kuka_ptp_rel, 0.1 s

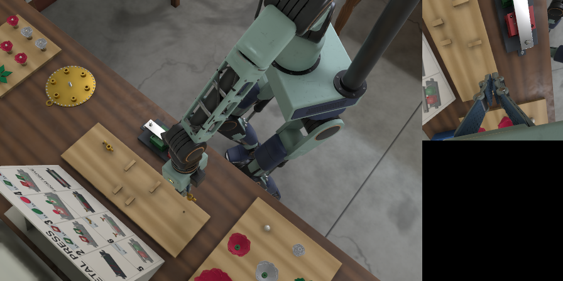R joints -49 37 -18 111 19 35 75, 413 258 852, 1 1 -100, -84 -54 -1, 3. Torso joints 355. Base. Camera 517 616 1909, -18 -40 -90, -96 29 6

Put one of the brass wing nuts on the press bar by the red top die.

PTP_REL {A1 1.60, A2 -2.15, A3 0.05, A4 3.26, A5 -0.52, A6 -1.36, A7 -2.66}
GRIP(0.0)
